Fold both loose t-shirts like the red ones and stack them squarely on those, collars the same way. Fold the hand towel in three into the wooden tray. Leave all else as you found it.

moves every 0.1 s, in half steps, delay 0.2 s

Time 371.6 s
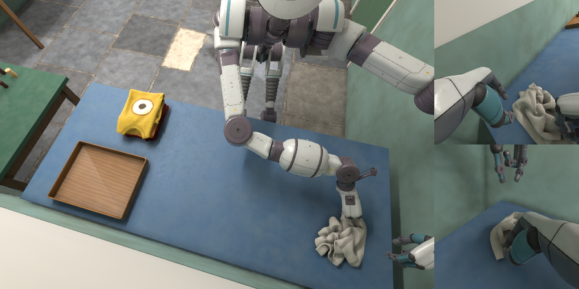C567 R640754280537592489490492401000t521552651i525565653m509556578e513704351 L649715241483598505569509572020t521470653i522414655m509446593e691663366

R483486535492488502500t501498502i499503502e456494497
R477486535494486502500t501500502i500501502
R473486537494486502500t501502500i501497500
R469486537494486502500t502510497i502490497m500500499
R467490539494486502500t502520493i503480492m500500496
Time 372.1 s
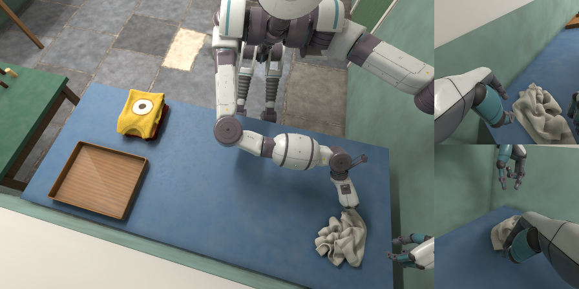C567 R635750289536592486501485401000t521550653i525568655m509555592e502703351 L649715241483598505569509572020t521470653i522414655m509446593e691663366

R465490537494486502500t503525490i504475489e444490502
R463492533496486502500m500500496e446486502
R461494529496486502500m500500496
R459498527498488502500m500500496
R459498525498488502500m500500496
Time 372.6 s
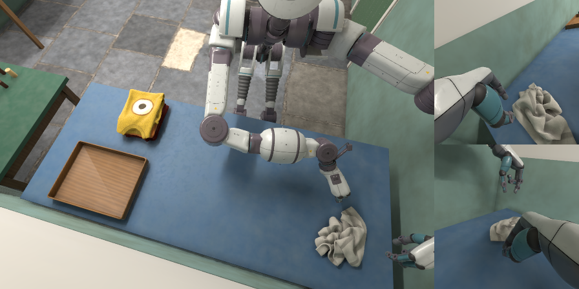C567 R626747298537592485513479403000t521552653i526565655m509555587e488701352 L649715241483598505569509572020t521470653i522414655m509446593e691663366

R459496523498490502500m500500496e446492508
R457498523498490500500m500500496e446490510
R457498523498490500500m500500496e448488510
R457498521498490502500m500501497
R457500519498490502500
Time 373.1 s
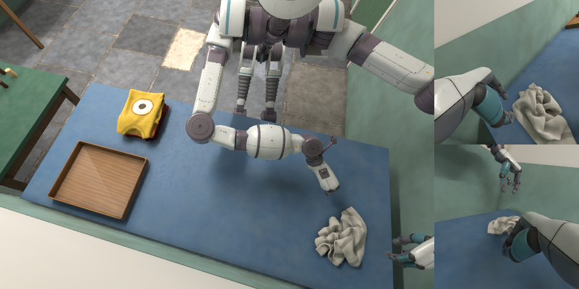C567 R615747304537592486522476405000t521552653i526565655m509555581e474700354 L649715241483598505569509572020t521470653i522414655m509446593e691663366

R457500519500490500500
R461500519500490500500
R463498517498492500500e458488513
R467498515498492502500
R469498515498494502500
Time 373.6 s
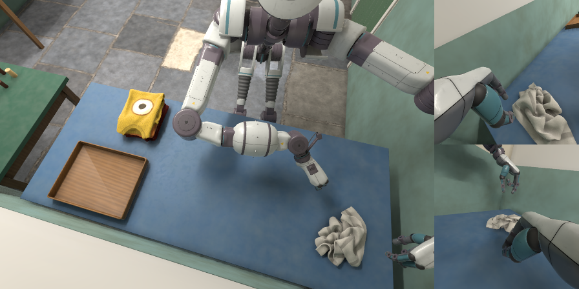C567 R605746309537592487530475408000t521552653i526565655m509556579e462698358 L649715241483598505569509572020t521470653i522414655m509446593e691663366

R482498509500496500500
hold
hold
hold
R516496487502504502500t503520492i503479491m500500501
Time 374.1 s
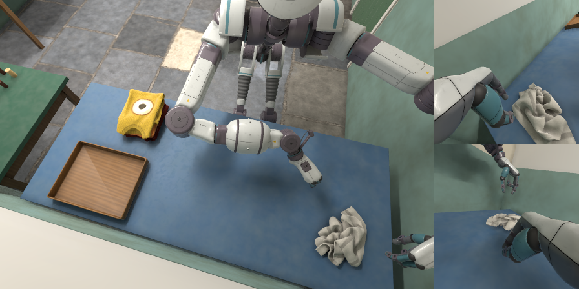C567 R601746311538592487532474409000t521552653i526565655m509556579e457697359 L649715241483598505569509572020t521470653i522414655m509446593e691663366

R531490473506510502500t502511496i501488495m500499506
R543484465508514502500t501497499i499502499m500499511e559488474
R545484461508516502500t501496500i500503500m500501509e563486474
R549482460506516502500t501494501i499506501m500501508e569486474
R549482460506518502500i499504501m500500505e573488476
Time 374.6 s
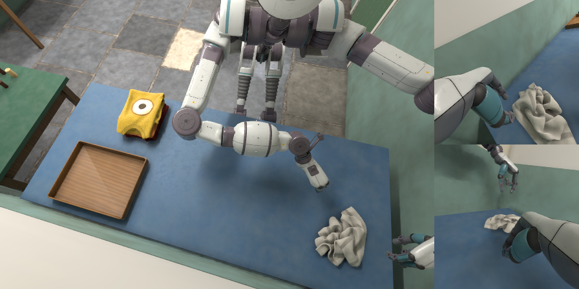C567 R608743304535593489525479405000t521550652i525567654m509555588e467695355 L649715241483598505569509572020t521470653i522414655m509446593e691663366

R551482458508518502500t500493500i499506500e575486478
R554482454508520500500t500498500i500501500e579488481
R556486454508520502500t500496500i500504500e583486483
R554490454508520502500t500498500i500502500e587486485
R552496452508518502500t500495500i499505500
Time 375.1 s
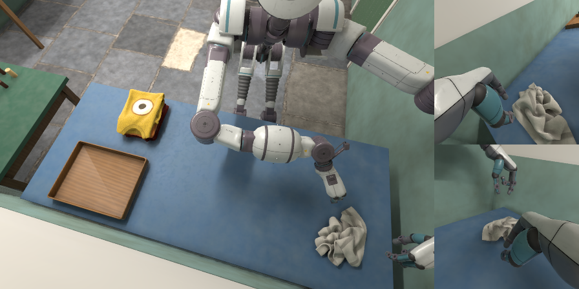C567 R621739293533594491510487401000t521543653i524573655m509555593e487692349 L649715241483598505569509572020t521470653i522414655m509446593e691663366

R550504452508518500500t500499500i500501500
R548512454508518500500t500496500i499503500
R546518455506518500500t500499500i500501500
R544522455506518500500t500495500i499505500e576504505
R541524457506516498500t500499500i500501500e576500505
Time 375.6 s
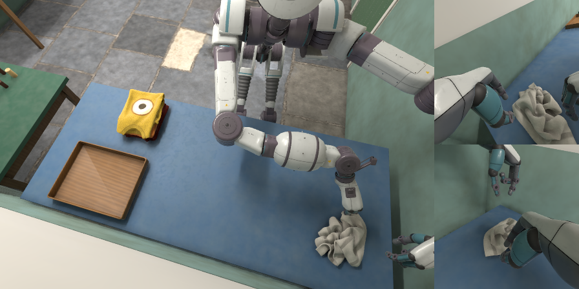C567 R634741281530595494494495400007t521539653i523577655m509555593e508692348 L649715241483598505569509572020t521470653i522414655m509446593e691663366

R537522461504516498500t500496500i499504500e568504508
R531518467504514500500t500494500i499506500e564506510
R519512479t500490500i499510500e540504507
Rt501489500i499511500
Rt500491500i499508500
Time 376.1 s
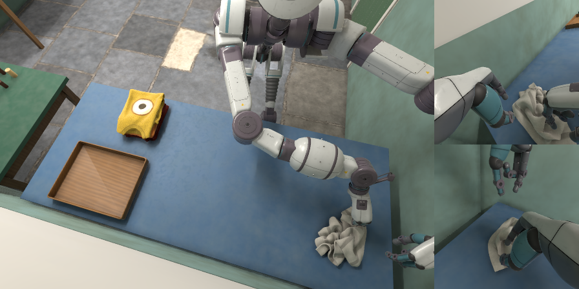C567 R643746273530595496483501402018t521532653i523585655m509555593e525693350 L649715241483598505569509572020t521470653i522414655m509446593e691663366

hold
hold
R502500500t500499500
R502504502t500501500
R502510502498500500500
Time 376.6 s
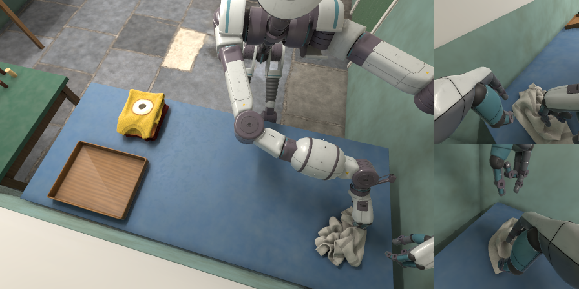C567 R643746272530595495483500402030t521523653i522592655m509555593e525693350 L649715241483598505569509572020t521470653i522414655m509446593e691663366

R502516504496500500500t500502500i500499500
R502518504496500500500
R502520506496500500500i500498500
R502522506496500502500t500504499i500494499m500500498
R504524504496500502500t500501500i500498500m500499500
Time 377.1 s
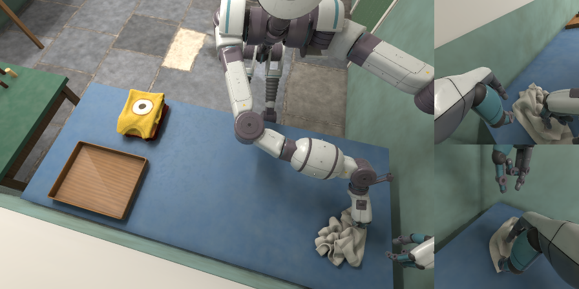C567 R643749273530595492483497402028t521525653i522591655m509555593e525695350 L649715241483598505569509572020t521470653i522414655m509446593e691663366

R504522502t500502500i500497500
R500522502498500500500i500501500m500500501e498508502
R498520500e500504500
R498520500
R500518500
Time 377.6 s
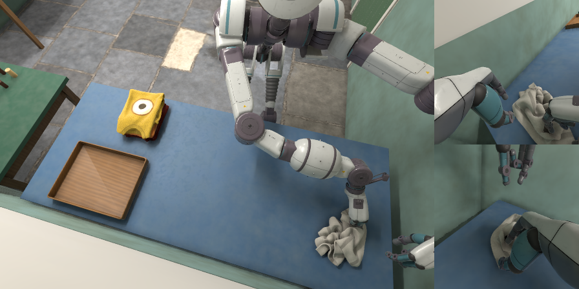C567 R643755274529595490483495402024t521527653i522589655m509554593e525698351 L649715241483598505569509572020t521470653i522414655m509446593e691663366

R500514500
Rt500499500
hold
hold
hold
Rt500500501i500499500
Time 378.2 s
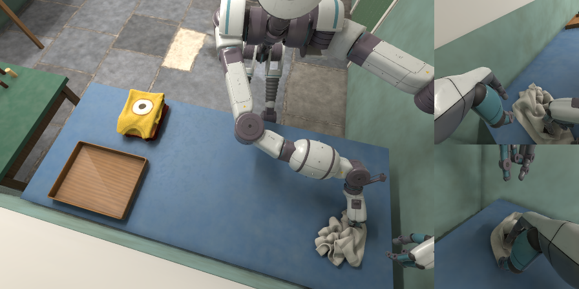C567 R643757274530595490483495402024t522527653i522589655m509554593e525699351 L649715242483598505569509572020t521470653i522414655m509446593e691663366

Rt500502500i500498500
Rt500508499i501492499m500500497
Rt501514497i502486497m500499496
Rt501516497i502485497
Rt501514497i502487497m500500496
R500504500t500507499i501494499m500500496
Rt499502500i500498500m500500496
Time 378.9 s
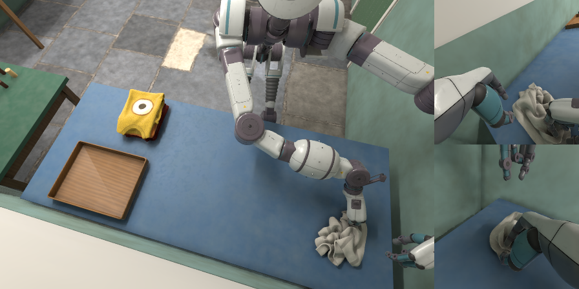C567 R643757274529595490483495402000t523543650i524573652m509554589e525699351 L649715241483598505569509572020t521470653i522414655m509446593e691663366

Rt499500501i500500501m500500496
Rm500500496
Rm500500496
Rt499502500i500497500m500500497
Rt499503500i500496500m500501497
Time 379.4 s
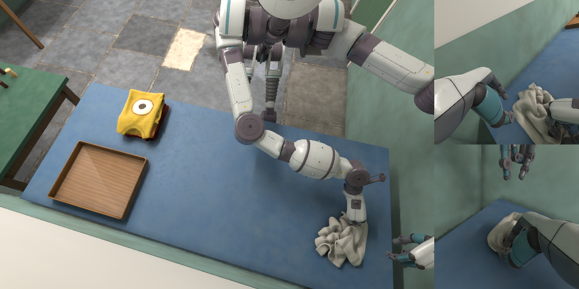C567 R643757274529595490483495402000t523544651i525573653m509554582e525699351 L649715242483598505569509572020t521470653i522414655m509446593e691663366

Rt499505499i500494499
Rt500511497i502489496m500502499
Rt500513496i502486495
Rt500514495
Rt501515495i503485495
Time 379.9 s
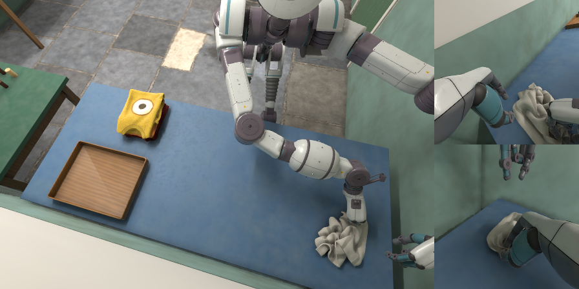C567 R643757274529595490483495402000t523546651i525570653m509556579e525699351 L649715242483598505569509572020t521470653i522414655m509446593e691663366

Rt501517494i503483494m500500499
Rt501518494
Ri503482493
Rt501519493
Ri503481492
hold
hold
Rt501519493
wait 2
R500496500498500500500
R500490502
R500484504498498500500
R500480504
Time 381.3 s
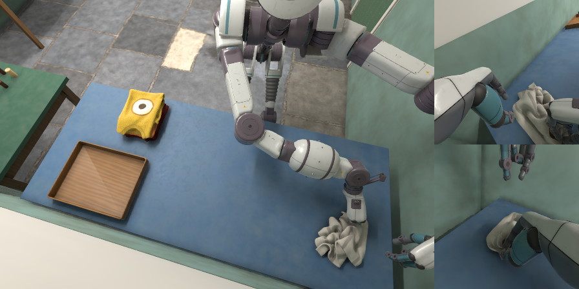C567 R643757274530595489483494402000t523547652i525569653m509556578e525699351 L649715241483598505569509572020t521470653i522414655m509446593e691663366

R498478504498496502500
R500480504496496502500
R500480504
R500482504498498500500e492486496
R500488502
